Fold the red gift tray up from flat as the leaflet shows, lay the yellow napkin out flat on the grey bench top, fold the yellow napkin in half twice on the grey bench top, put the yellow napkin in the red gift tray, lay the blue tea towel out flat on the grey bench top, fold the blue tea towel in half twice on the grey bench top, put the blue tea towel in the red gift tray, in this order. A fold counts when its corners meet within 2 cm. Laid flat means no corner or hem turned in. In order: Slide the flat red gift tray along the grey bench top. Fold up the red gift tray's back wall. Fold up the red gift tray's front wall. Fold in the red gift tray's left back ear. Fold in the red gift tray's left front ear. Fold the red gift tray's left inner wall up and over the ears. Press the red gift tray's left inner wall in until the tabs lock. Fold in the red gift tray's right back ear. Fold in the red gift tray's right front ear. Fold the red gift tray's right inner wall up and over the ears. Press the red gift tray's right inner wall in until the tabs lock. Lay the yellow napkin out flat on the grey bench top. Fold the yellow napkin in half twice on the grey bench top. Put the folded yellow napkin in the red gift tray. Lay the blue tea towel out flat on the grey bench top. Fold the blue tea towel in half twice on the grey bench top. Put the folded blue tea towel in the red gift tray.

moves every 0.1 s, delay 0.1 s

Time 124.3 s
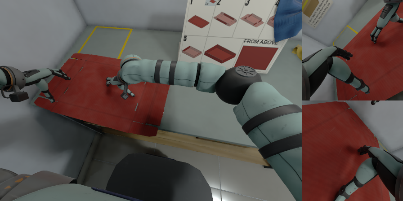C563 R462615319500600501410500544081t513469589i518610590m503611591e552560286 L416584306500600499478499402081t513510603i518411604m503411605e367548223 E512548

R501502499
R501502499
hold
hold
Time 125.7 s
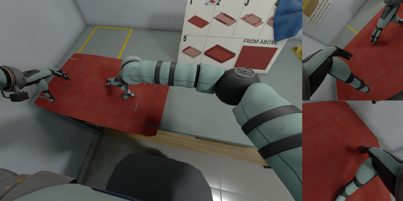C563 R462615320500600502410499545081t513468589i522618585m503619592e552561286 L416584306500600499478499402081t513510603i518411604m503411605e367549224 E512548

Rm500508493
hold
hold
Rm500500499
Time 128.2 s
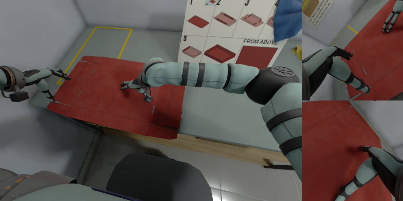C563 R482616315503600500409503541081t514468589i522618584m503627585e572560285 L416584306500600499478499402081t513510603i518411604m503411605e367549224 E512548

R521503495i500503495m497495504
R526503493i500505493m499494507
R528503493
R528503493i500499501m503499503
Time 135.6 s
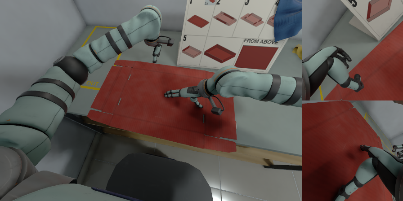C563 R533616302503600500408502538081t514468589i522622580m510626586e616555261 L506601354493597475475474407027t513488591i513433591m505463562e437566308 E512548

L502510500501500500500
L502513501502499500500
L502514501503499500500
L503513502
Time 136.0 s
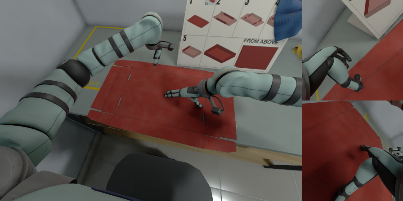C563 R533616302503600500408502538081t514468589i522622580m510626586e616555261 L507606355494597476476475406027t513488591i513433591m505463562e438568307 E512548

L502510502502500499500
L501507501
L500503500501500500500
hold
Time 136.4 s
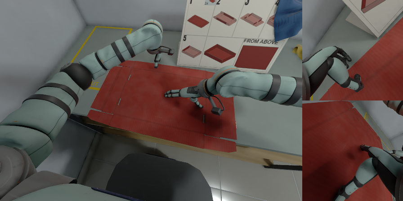C563 R533616302503600500408502538081t514468589i522622580m510626586e616555261 L508611356494598479476478405027t513488591i513433591m505463562e438571306 E512548

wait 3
L500499499
L500500499
hold
L500500499
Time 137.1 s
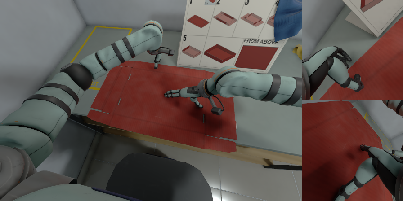C563 R533616302503600500408502538081t514468589i522622580m510626586e616555261 L508611356494598479476478405027t513488591i513433591m505463562e438571306 E512548

L500500499
L500500499
L500500499
hold
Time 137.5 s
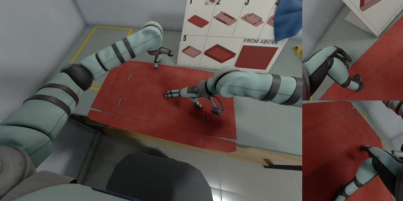C563 R533616302503600500408502538081t514468589i522622580m510626586e616555261 L508612356494598479476478405027t513488591i513433591m505463562e438571306 E512548

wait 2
L500499499
L500501499
L500502499
hold
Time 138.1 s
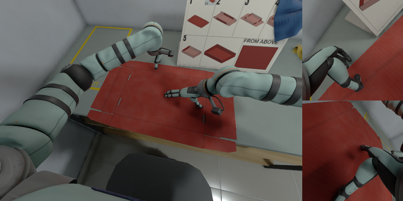C563 R533616302503600500408502538081t514468589i522622580m510626586e616555261 L508613356494598479476478405027t513488591i513433591m505463562e438572306 E512548

L500500499
L500500499
L499500499
L499500499
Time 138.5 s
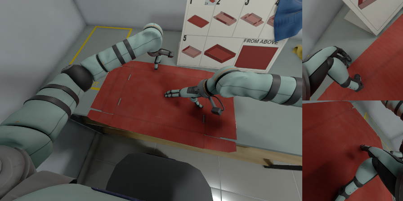C563 R533616302503600500408502538081t514468589i522622580m510626586e616555261 L508613356494598479476478405027t513488591i513433591m505463562e438572306 E512548

L500500499
hold
L500500499
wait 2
Li499499501
L500500498
hold
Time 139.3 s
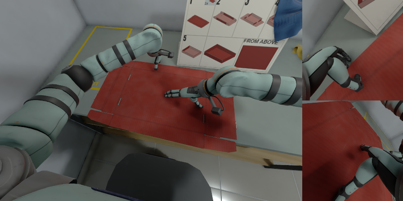C563 R533616303503600500408502538081t514468589i522622580m510626586e616555261 L508613356494598479476478405027t513488591i513433591m505463562e438572306 E512548

L499500497
L499500496
Li500500502
L499500497
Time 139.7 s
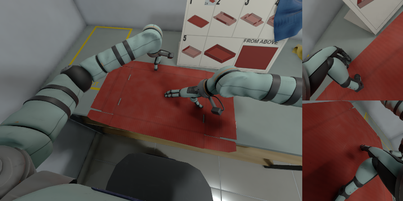C563 R533616303503600500408502538081t514468589i522622580m510626586e616555261 L507613355494598479476479405027t513488591i513433591m505463562e437573306 E512548

L499500497
L499500497
L500500497
L500500496
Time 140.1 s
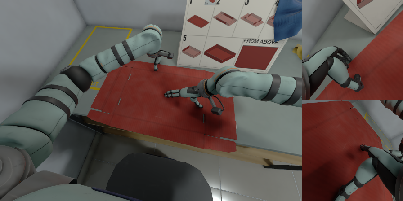C563 R533616303503600500408502538081t514468589i522622580m510626586e616555261 L507613354494598479476479405027t513488591i513433592m505463562e437573306 E512548

hold
L499500497i499500500
L499500497i500501500
L499500496
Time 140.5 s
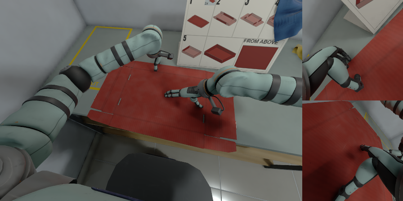C563 R533616303503600500408502538081t514468589i522622580m510626586e616555261 L507613353494598479476479405028t513488591i513431592m505463562e436573305 E512548

hold
L499500497i500503500
hold
Li500504500
Li500505499
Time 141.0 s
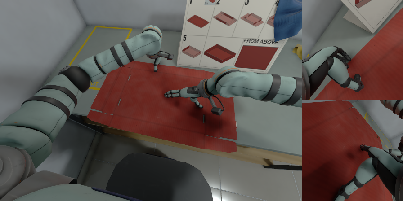C563 R533616302503600500408502538081t514468589i522622580m511626586e616555261 L507613353494598479476479405029t513488591i513431592m505463562e436573305 E512548

hold
Li501506499
L500498498
L500497498
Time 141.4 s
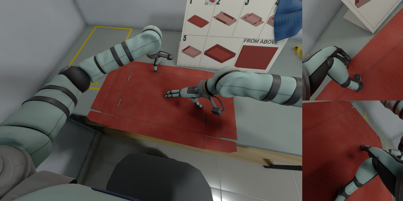C563 R533616302503600500408502538081t514468589i522622580m511626586e616555261 L507613352494598479476478405028t513488591i513432591m505463562e436573305 E512548

L499497498
L499497498i501506500
Ri500496505m485498502 L500497498
Rm485497502 L500496498i500506499
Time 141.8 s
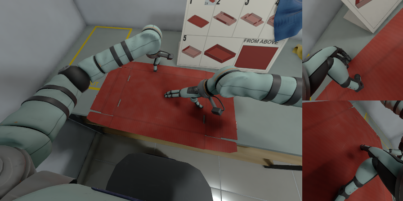C563 R533616302503600500407502538081t514468589i522621581m511626586e616555261 L506612352494598479476478405028t513488591i513432592m505463562e436572305 E512548

Rm485495503 L500496498
Ri500498502m486492504 L500496498
Ri500500499m490490506
Ri500502497m495490508 L500497500i500498500
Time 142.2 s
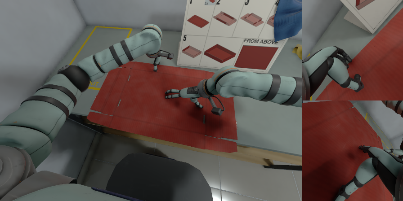C563 R533616302503600500407503537081t514468589i522618584m497625585e616555261 L507611352494598479476478405025t513488591i514438591m505463562e435572306 E512548

L500497500i499496501
Ri500498502m515500502 L500497500
Rm515498504 Li500497500
Rm515496506
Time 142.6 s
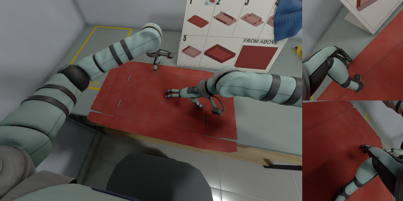C563 R533616302503600500407503538081t514468589i522619583m500626585e616555261 L507611352494598479476478405027t513488591i513434592m505463562e435572306 E512548

Rm514493508
Ri499498503m511491509
Ri499497504m508489509 B496500500
B484500500
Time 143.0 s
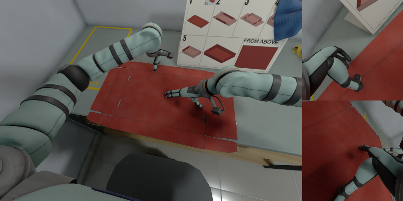C563 R533616302502600500408502539081t514468589i522617586m509627587e616554260 L506611352494598479476478405028t513488591i513433591m505463562e435572305 E512548

B472500500
Ri502502498m492498500 B469500501
R499504493i503505493m486500497 B478500501
Ri503505493m485501495
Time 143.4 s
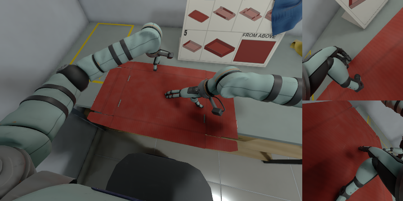C563 R533616302502600501408502539081t512468589i521617586m506626586e617555263 L506610352494598480476479405028t513488591i513433591m505463562e436572308 E512548

Rm487498497
Ri499500499m496497501
Ri498501499m505495507
Ri496502497m515496509
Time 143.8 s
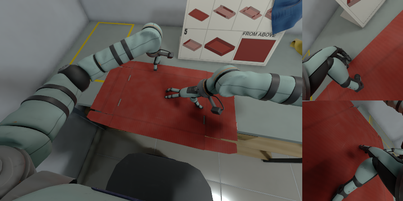C563 R533616302504600499408504538081t518468588i524620583m494626583e616554261 L506611352494598479476478405028t513488591i513433591m505463562e435572305 E512548

Ri495504495
Ri497502497m515495508
Ri501499501m514489510
hold
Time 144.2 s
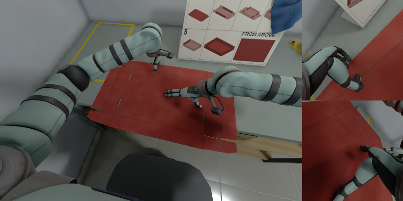C563 R533616303503600500408502539081t517468588i520622580m504628586e616555261 L506611352494598479476478405028t513488591i513433591m505463562e435572306 E512548

hold
R499492498500500500500 L500496501498500500500
R498486496 L501494503496500501500
R494487488500497499500i500497503m489502496 L502492505495500501500
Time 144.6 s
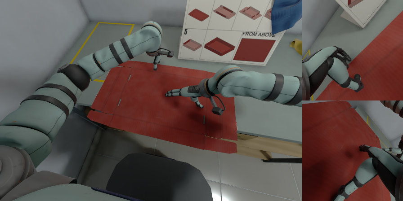C563 R533613302502600500408502540081t514468589i523620583m513619594e617553260 L507610352493597476476475406028t513488591i513433591m505463562e437570306 E512548

R490490479500496499500m489506495 L502490507494500501500
R502501503500501500500m492506496 L499500496502500500500
L498504492
R502501505
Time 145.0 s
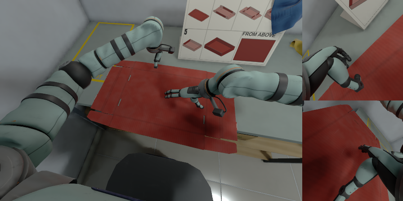C563 R533612301502600500408502540081t513468589i522617585m503625589e617553260 L507609353493597475476475406028t513488591i513433591m505463562e437570306 E512548

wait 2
Rm501500501
R499500499
R499501499
R499502499
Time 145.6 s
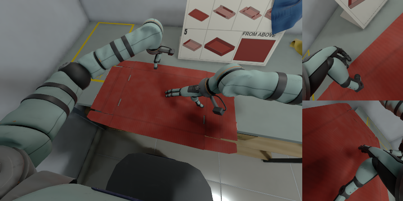C563 R533612301502600500408502540081t513468589i522617585m504625590e616553260 L507609353493597475476475406028t513488591i513433591m505463562e437570306 E512548

R500501499
R500500499
R500501499
hold
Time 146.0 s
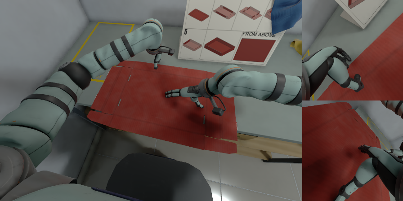C563 R533613301502600500408502540081t513468589i522617585m504625590e616553260 L507609353493597475476474406028t513488591i513433591m505463562e437570306 E512548

R499501499
R499501499
R499501499
R499501499m499499500
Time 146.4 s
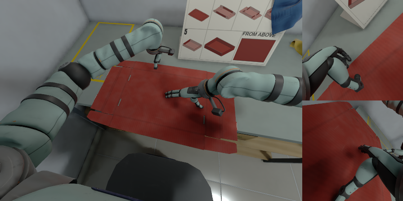C563 R533615301502600500408502540081t513468589i522617585m504625590e616554260 L507609353493597475476474406028t513488591i513433591m505463562e437570306 E512548

R500501499m499500499
R500501499m499500498
R499501499m499498501
Rm499496503
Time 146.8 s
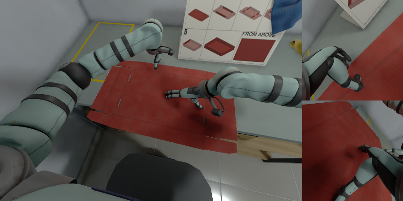C563 R533615301502600501408502540081t513468589i522617585m503626587e616555260 L507609353493597475476474406028t513488591i513433591m505463562e437570306 E512548

Rm500495506
Rm500494507
R500499499m501494507
R500495498m501494507 L500498501498500500500
R498491495m501493507 L501496504496500501500
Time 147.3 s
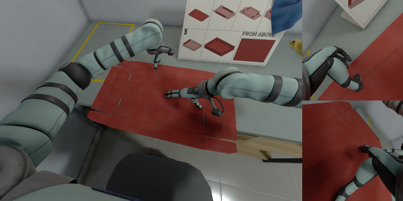C563 R533615301502600501408501540081t513468589i522617585m503625590e617554260 L507610353493597475476474406028t513488591i513433591m505463562e438570307 E512548

R494490487500499499500m501495505 L501495506494500501500
R501501501500500500500m501499500 L499499497501500499500
Rm500504496
Rm499506494 L499500497502500500500
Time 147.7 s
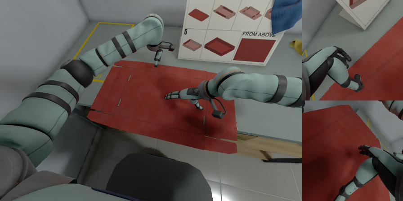C563 R533614301502600500408501540081t513468589i522617585m506621594e617554260 L507609353493596473476472407028t513488591i513433591m505463562e438569307 E512548

Rm496507492
R499499499m497504494
R498497497m499500499 L499498500499500500500
R495494492501499500500m501498502 L500496502496500501500
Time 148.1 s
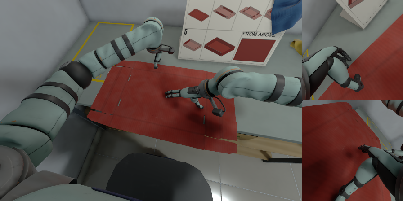C563 R532614301502600500408502540081t513468589i522617585m502627587e617554260 L507609353493596473476472407028t513488591i513433591m505463562e438569307 E512548

R492492486501497500500 L501496505492500502500
R490493479500496499500m501499502 L502497507488500502500
R488494473500496499500 L502500507487500503500
R485495470499496500500 L501501505489500503500
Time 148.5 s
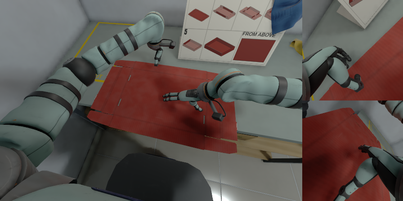C563 R530612296503600501407502536081t513468589i522617585m503625589e617553260 L507609355490592462477461411028t513488591i513433591m505463562e444566308 E512548

R485497470499495500500 L500501501492500502500
R485499470500495500500
R486500469500495500500
R486500469500495500500
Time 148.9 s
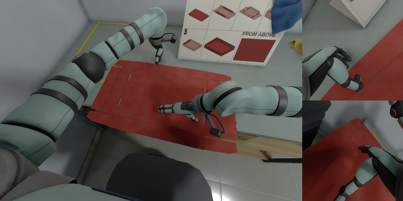C563 R523611283503600501405502530081t513468589i522617585m503625590e615555261 L508610356487586450479449417028t513488591i513433591m505463562e451564308 E512548

R487501472500496500500
R490505480499497500500
R494507488
R497504494
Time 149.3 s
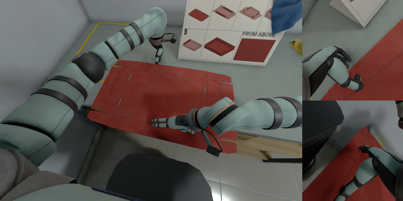C563 R518612272503600501403502524081t513468589i522617585m503625590e612559263 L508610356487586451479449416028t513488591i513433591m505463562e451564308 E512548

hold
hold
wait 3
R499499499 L499498498
hold
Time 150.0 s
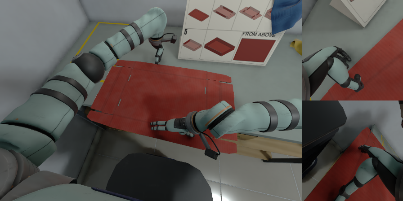C563 R518614270503600501403502524081t513468589i522617585m503625590e612561263 L508610356487586451479449416028t513488591i513433591m505463562e451564308 E512548

R499499499 L499498498
hold
hold
R499500499
hold
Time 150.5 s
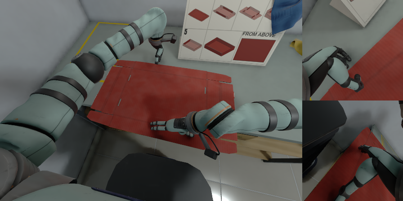C563 R517614270503600501403502524081t513468589i522617585m503625590e612561263 L508610356487586451479449416028t513488591i513433591m505463562e451564308 E512548

R500501499
R500501499
R499501499
R499502499m500498501
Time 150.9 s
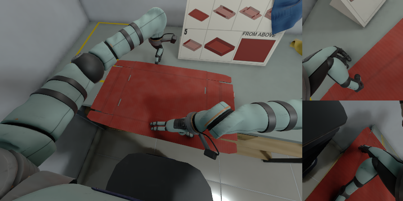C563 R517615270502600501403502524081t513468589i522617585m503625589e612562263 L508610356487586451479449416028t513488591i513433591m505463562e451564308 E512548

Rm501497502
Rm501496503
Rm501496504
Rm501496505
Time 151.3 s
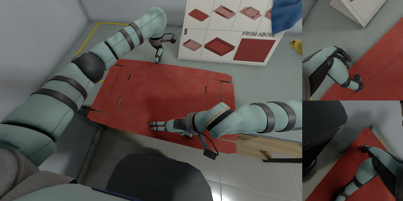C563 R517615270502600501403502524081t513468589i522617585m504625589e612562263 L508610356487586451479449416028t513488591i513433591m505463562e451564308 E512548

Rm501495505
R500500499m501495505
R500501499m500496504
hold
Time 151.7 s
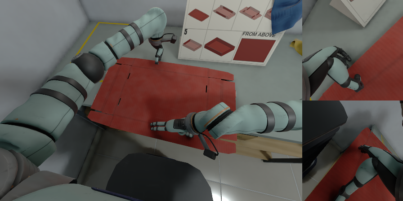C563 R517615270502600501403502524081t513468589i522617585m504624591e612562263 L508610356487586451479449416028t513488591i513433591m505463562e451564308 E512548

Rm500497503
R500500499m499497502
Rm499498501
Rm499499499
R500500499
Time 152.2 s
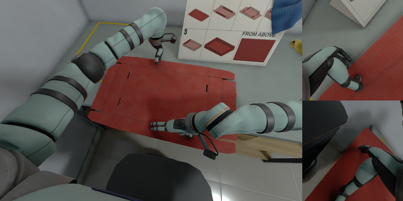C563 R517616270502600501403502524081t513468589i522617585m503625590e612563263 L508610356487586451479449416028t513488591i513433591m505463562e451564308 E512548

Rm500498501
Rm500497503
Rm501496506
Rm501494507 L499499498
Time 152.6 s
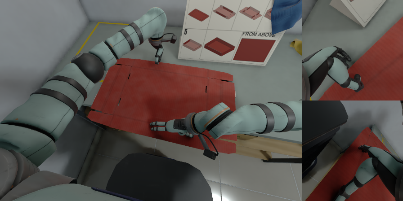C563 R517616270502600501403502524081t513468589i522617585m503625588e612563263 L508610356487586451479449416028t513488591i513433591m505463562e451564308 E512548

R500500499m501494507 L499499496500500499500
Rm501493507 L498500495
R499501499m500494506 L497501494
Rm498494505 L497500493
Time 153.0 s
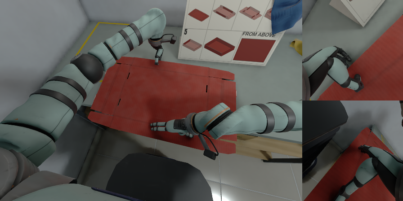C563 R517616270501600501403501524081t513468589i522617585m506624591e612563263 L507610355488586451478449416028t513488591i513433591m505463562e449565308 E512548

Rm495498501 L497499493
R500501500m493502497 L498499493
Rm492503495 L499499493
L499498493
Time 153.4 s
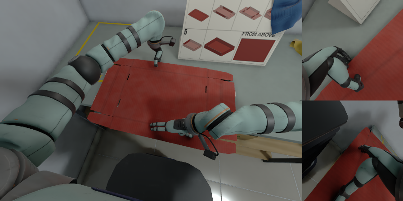C563 R517616270501600501403501523081t513468589i522617585m503626588e612563263 L507610353488586451478450416028t513488591i513433591m505463562e446566308 E512548

Rm496499499 L498498494
Rm502496503 L498498495
Rm507493508 L499498495
Rm512492509
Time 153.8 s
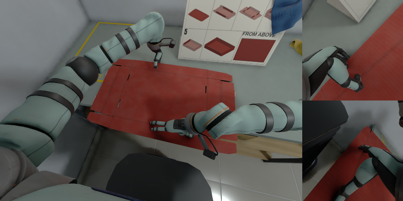C563 R517616270502600501403502524081t514468589i522617585m499627586e612563263 L506610351488586451478450416028t513488591i513433591m505463562e445566308 E512548

Rm514494507
Rm513493507 Li500501500
hold
Lm499504494
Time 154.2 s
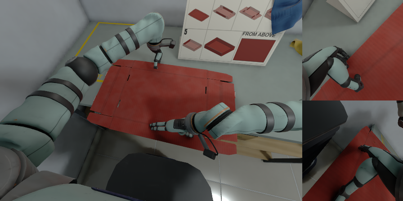C563 R517616271502600501403501524081t513468589i522617585m511626589e612563263 L506610350488586451478449416027t513488591i513433591m505463562e445567308 E512548

Lm498501490
Rm488501499
Rm485504495
Rm485505492
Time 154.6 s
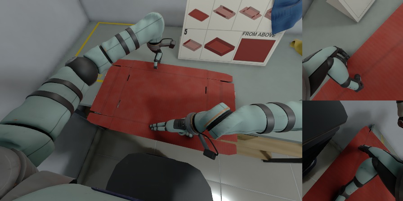C563 R517616270501600501403501524081t513468589i522617586m512626589e612563263 L506610350488586451478449416027t513488591i513433591m504465554e445567308 E512548

Rm485503492
Rm492498499
Rm503496506
Rm509495508
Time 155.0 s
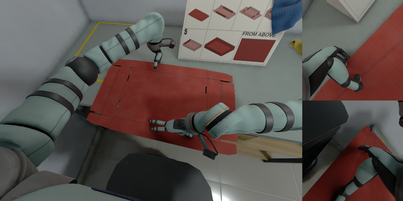C563 R518616270503600501403503524081t513468589i522617585m493629582e612563263 L506610350488586451478449417027t513488591i513433591m503464552e445567308 E512548

Rm510496507
Rm514492509
Rm515490510
Rm514487511
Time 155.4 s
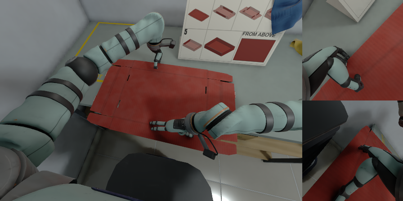C563 R517616271502600501403502524081t513468589i522617585m504627588e612563263 L506610350488586451478449416027t513488591i513433591m503464552e445567308 E512548

R500500499m509485511
R501496501m502489509
R500499499500500500500m493493506
Rm485497502
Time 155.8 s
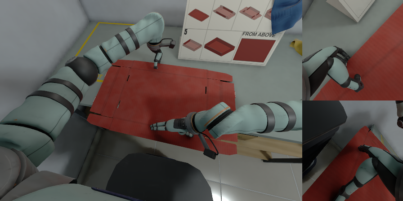C563 R517615271501600501403501524081t513468589i523616586m513621593e612562263 L506610350488586451478449416027t513488591i513433591m503464552e445567308 E512548

Rm485501497
Rm485503494
Rm486505492
Rm492506493
